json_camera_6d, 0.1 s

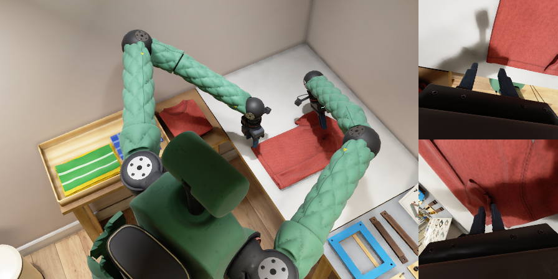R 497 -61 1928, 29 88 39, -9 -38 92, 14. L 182 5 1894, 5 60 80, 46 69 -55, 44. Base. Camera 1620, -4 -57 -82
{"right": {"position": [0.497, -0.061, 1.928], "rotation": [-0.953, 0.301, 0.029, -0.091, -0.378, 0.921], "gripper": 0.014}, "left": {"position": [0.182, 0.005, 1.894], "rotation": [0.885, -0.396, 0.246, 0.464, 0.692, -0.553], "gripper": 0.044}, "base": [0.000, 0.000, 0.000]}

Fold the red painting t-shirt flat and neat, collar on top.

{"right": {"position": [0.495, -0.066, 1.928], "rotation": [-0.953, 0.303, 0.008, -0.118, -0.394, 0.911], "gripper": 0.020}, "left": {"position": [0.182, 0.005, 1.894], "rotation": [0.885, -0.396, 0.246, 0.464, 0.691, -0.554], "gripper": 0.044}, "base": [0.000, 0.000, 0.000]}
